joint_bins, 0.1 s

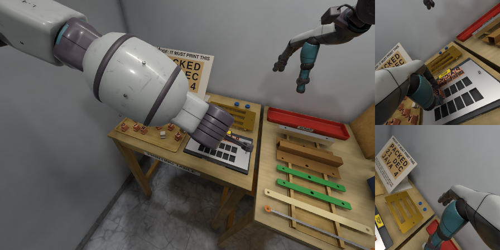R joints 87 65 -28 119 -115 94 -142, 685 -369 257, 0 0 -100, 100 0 0, 119, tips 21 -14 152, 30 130 154, 6 130 155. L joints 142 16 -120 127 43 -70 104, 595 -117 54, 14 5 -99, -92 37 -12, 5, tips 22 -40 153, 24 -75 155, 9 -56 79. Torso joints 343. Base. Head -3 46. Camera 243 -4 494, 70 -3 -72, -5 -100 0

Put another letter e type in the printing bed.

128 128 128 128 128 128 128 255 128 128 128 128 128 128 128 128 128 126 133 129 128 127 134 128 0 128 128 128 128 128 128 128 128 128 128 128 128 128 128 128
